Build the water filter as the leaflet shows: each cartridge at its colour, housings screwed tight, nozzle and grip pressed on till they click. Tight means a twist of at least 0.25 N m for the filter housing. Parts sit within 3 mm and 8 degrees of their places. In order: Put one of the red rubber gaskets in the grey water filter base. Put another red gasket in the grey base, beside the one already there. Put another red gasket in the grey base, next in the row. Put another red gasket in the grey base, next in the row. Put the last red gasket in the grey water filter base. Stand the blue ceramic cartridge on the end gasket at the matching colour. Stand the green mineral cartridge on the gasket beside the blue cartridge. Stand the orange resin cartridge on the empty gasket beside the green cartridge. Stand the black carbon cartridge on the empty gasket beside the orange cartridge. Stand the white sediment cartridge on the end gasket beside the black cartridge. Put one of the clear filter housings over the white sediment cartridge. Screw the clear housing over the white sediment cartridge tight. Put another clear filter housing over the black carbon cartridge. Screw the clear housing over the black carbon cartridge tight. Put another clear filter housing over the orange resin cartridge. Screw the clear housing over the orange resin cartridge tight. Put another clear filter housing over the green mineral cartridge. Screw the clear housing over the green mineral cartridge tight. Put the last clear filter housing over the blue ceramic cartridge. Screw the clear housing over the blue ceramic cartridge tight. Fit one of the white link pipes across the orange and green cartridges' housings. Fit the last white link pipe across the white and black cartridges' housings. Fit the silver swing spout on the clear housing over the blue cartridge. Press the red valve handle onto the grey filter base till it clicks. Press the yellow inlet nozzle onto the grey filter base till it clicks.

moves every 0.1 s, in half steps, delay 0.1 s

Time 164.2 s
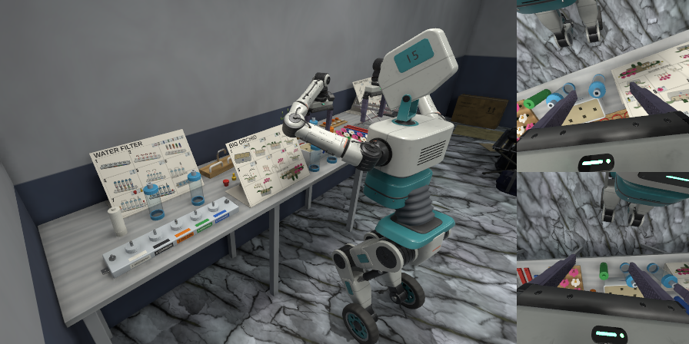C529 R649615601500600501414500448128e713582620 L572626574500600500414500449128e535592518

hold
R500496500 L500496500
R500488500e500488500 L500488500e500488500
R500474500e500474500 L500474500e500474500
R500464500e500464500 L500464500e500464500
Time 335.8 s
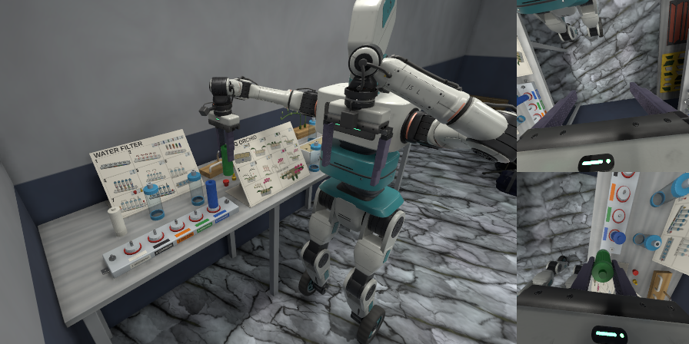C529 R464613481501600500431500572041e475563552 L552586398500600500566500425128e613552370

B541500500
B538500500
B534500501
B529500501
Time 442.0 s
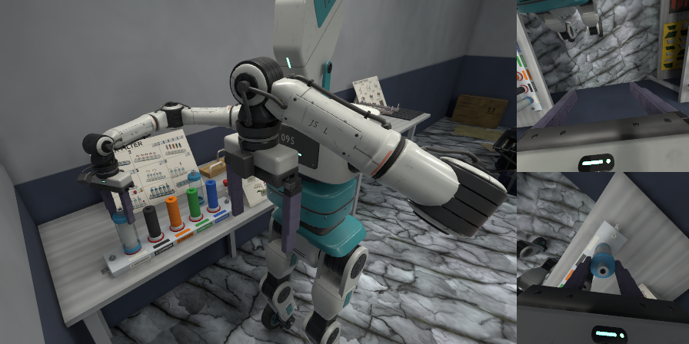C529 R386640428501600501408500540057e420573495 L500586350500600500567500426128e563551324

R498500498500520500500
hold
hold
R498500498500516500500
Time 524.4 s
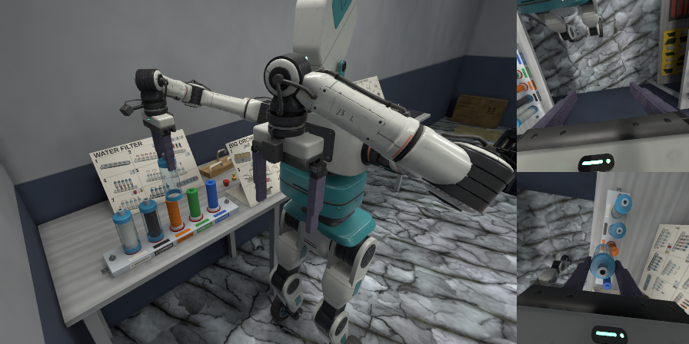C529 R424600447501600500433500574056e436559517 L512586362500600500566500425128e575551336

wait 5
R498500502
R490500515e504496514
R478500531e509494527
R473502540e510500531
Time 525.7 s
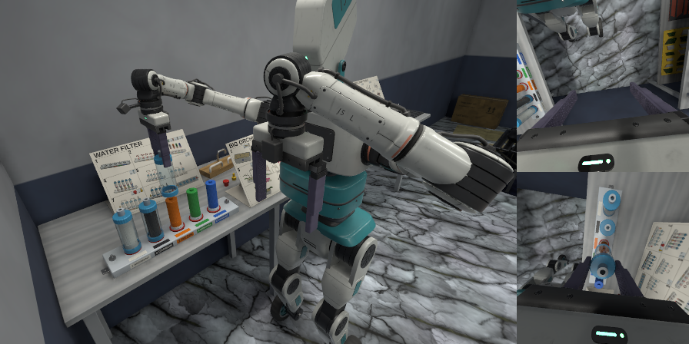C529 R418603456501600500433501574056e439560524 L512586362500600500566500425128e575551336

hold
hold
hold
hold
hold
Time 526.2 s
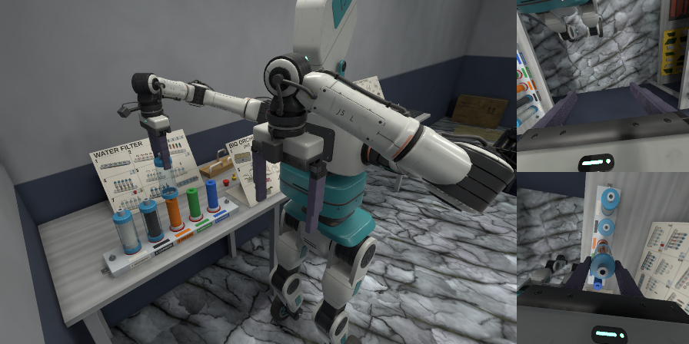C529 R417604456500600501433500574056e438560524 L512586362500600500566500425128e575551336

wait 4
R500508500
R500516498
R500522500
R500526500
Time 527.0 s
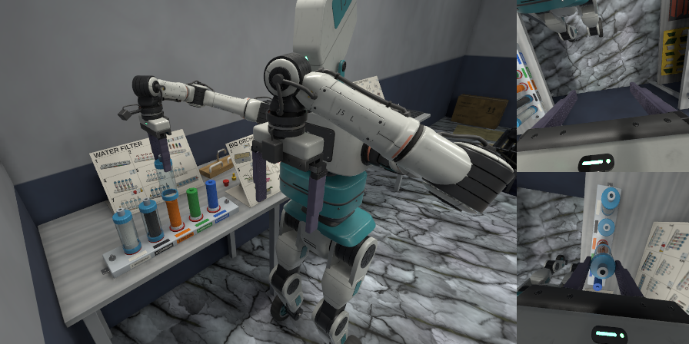C529 R417607456501600501433500574056e438561525 L512586362500600500566500425128e575551336

R500530500
R500536500
R500542500
R500546500
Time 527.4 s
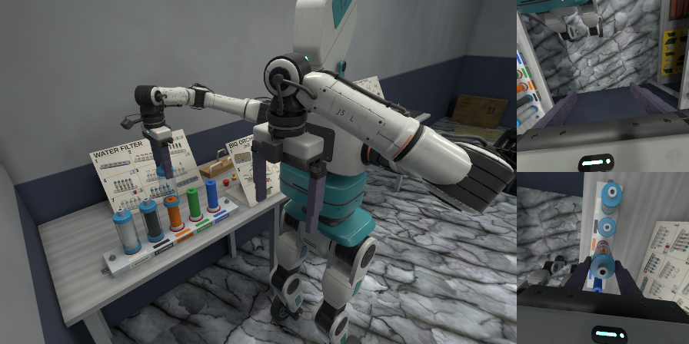C529 R417615456500600501433500574056e438564526 L512586362500600500566500425128e575551336

R500546500
R500548500
R500544500
R500542500
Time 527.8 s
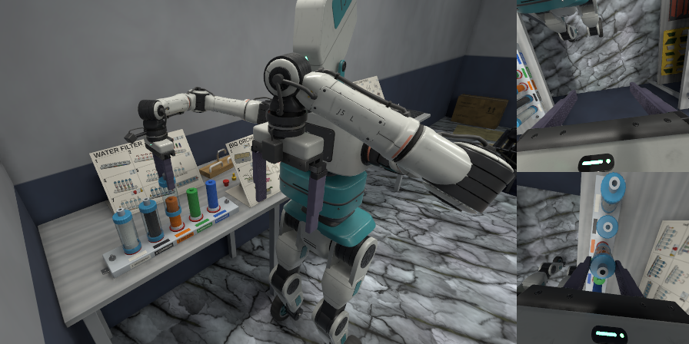C529 R417626456501600501433500574056e439568527 L512586362500600500566500425128e575551336

R500538500
R500532500
R500526500
R500522500
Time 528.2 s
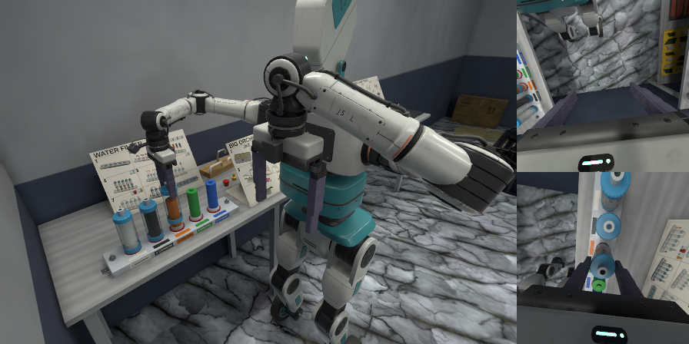C529 R417634456501600501433500574056e439570528 L512586362500600500566500425128e575551336

R500518500
R500512500
R500510500
R500510500
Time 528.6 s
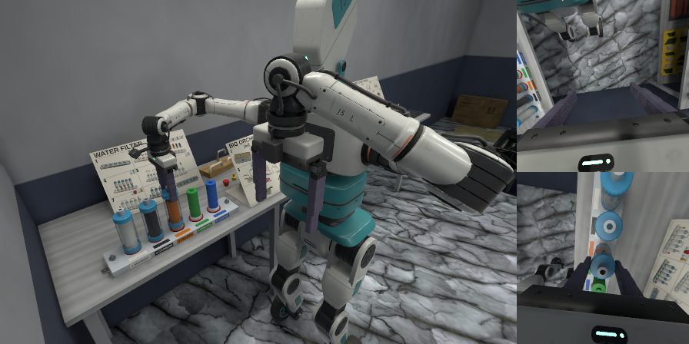C529 R417637456500600501433500574056e439571528 L512586362500600500566500425128e575551336

R502508500
R502506500
R500504500
hold
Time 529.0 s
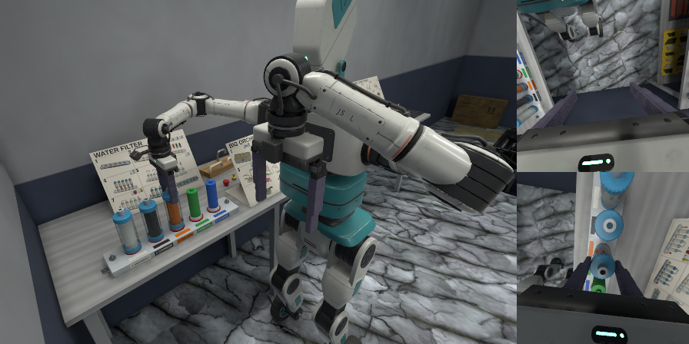C529 R417638456501600501433500574056e439571528 L512586362500600500566500425128e575551336

hold
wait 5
R500502498500512500506
R500502498500522500500e500494500
R500502498500522500500e500494500
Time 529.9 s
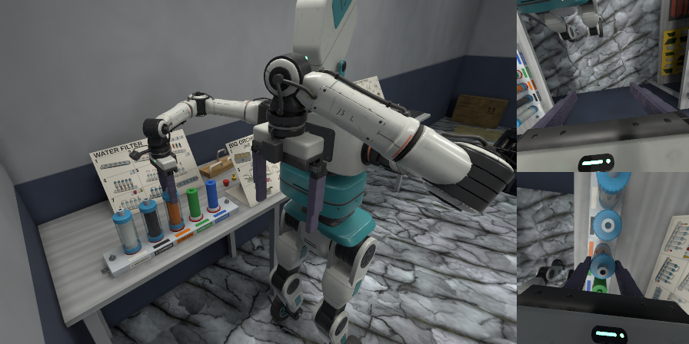C529 R417638456501600501439500579056e439571528 L512586362500600500566500425128e575551336

R500502498500524500500e500498500
R500502498498542500500e500500500
R500502498498562500500e500500500
R500502498500576500500e500500500
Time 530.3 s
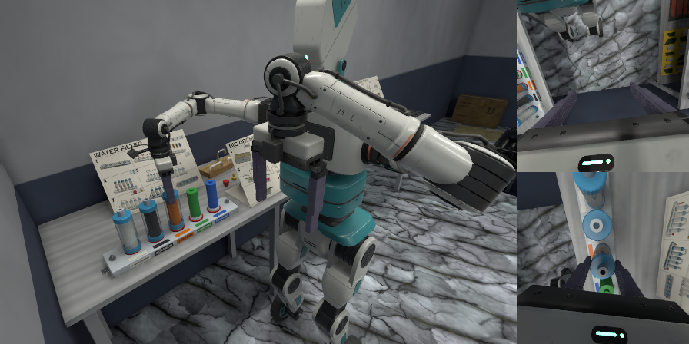C529 R417638456501600501467500594057e439570528 L512586362500600500566500425128e575550336

R500502500500586500500e500500500
R500502500500590500500e502500504
R500502500500590500500e500500502
R500500500500588500500e500500500
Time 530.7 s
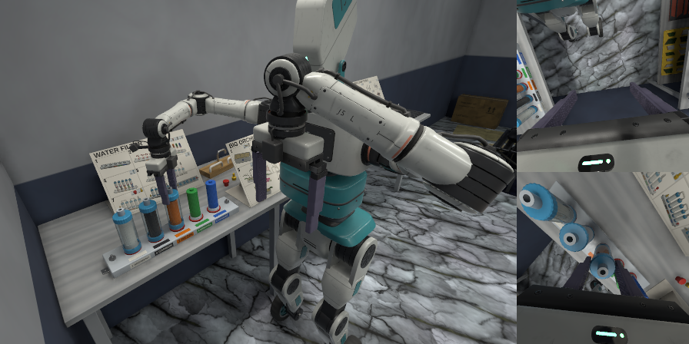C529 R417638457501600500533500594057e439571528 L512586362500600500566500425128e575551336

R502500500500588500500
R502500500500590500500
R502502500500588500500
R502500500500580500500
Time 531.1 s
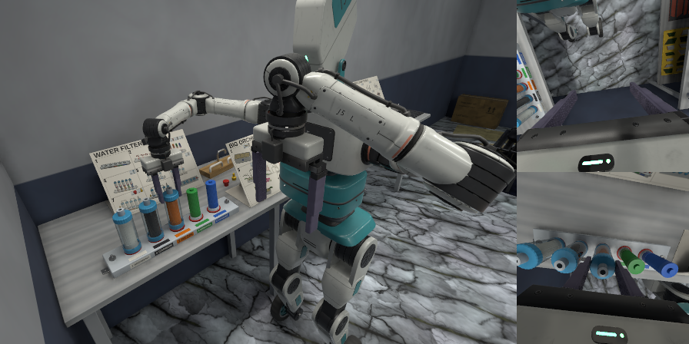C529 R418638457501600499585500552057e439571529 L512586362500600500566500425128e575551336

R502500500500574500500
R502500498500564500500
R500500498500550500500
R500500498500530500500
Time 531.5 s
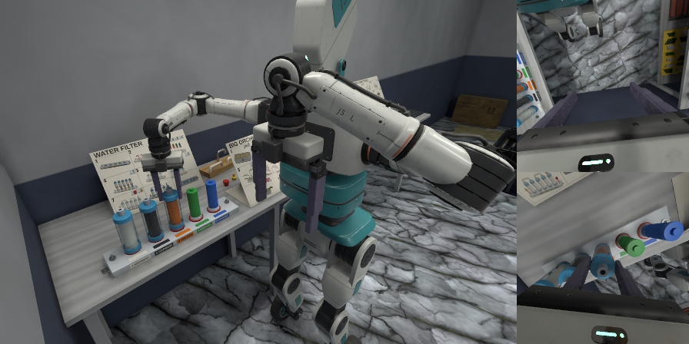C529 R418639457500600499600500507057e439571529 L512586362500600500566500425128e575551336

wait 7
R500500498500498500515
hold
hold
hold
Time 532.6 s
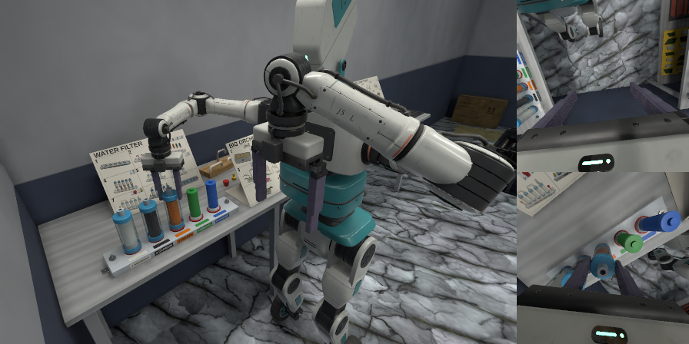C529 R418639457500600499600500502057e439571529 L512586362500600500566500425128e575551336

hold
hold
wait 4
R500500502
hold
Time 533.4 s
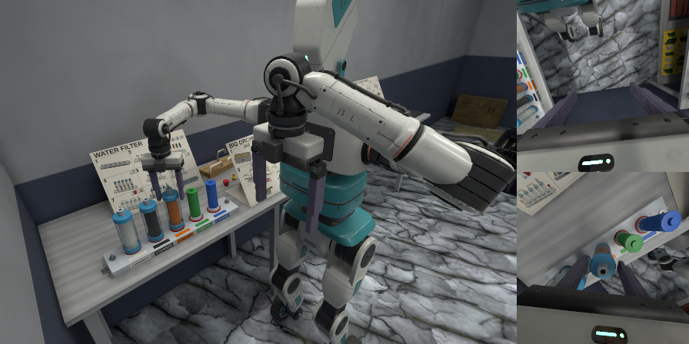C529 R418639457500600499600500502072e439571529 L512586362500600500566500425128e575551336

hold
hold
R502500498500488500500e500492498
R502500498500474500500
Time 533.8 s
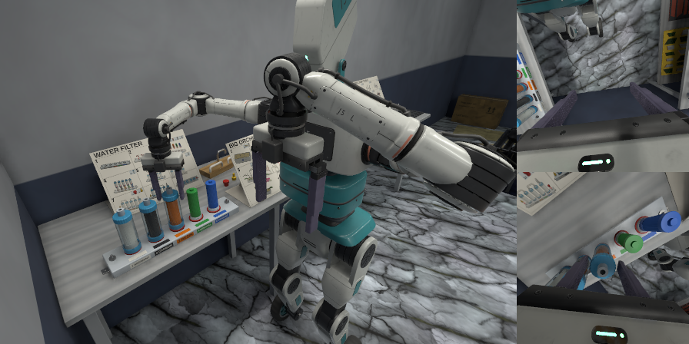C529 R418639457500600499600500506072e439570529 L512586362500600500566500425128e575551336

R500500498500474502500
R500500500500476500500
R500500500500456500500
R500500500500434500500
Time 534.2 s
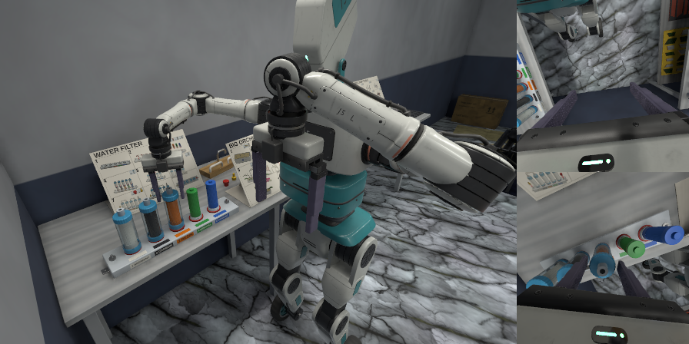C529 R418639457500600499595500532072e439570529 L512586362500600500566500425128e575551336

R500500500500418500500
R500500500500410500500
R500500500500406500500
R500500500500406500500e500496498
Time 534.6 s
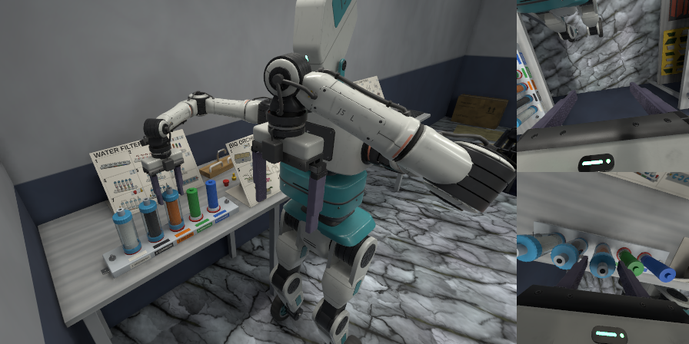C529 R418639457501600500554500584072e439571529 L512586362500600500566500425128e575551336

R500500500500406500500e500494498
R500500498500406500500e500498500
R500500500500406500500
R500500500500406500500
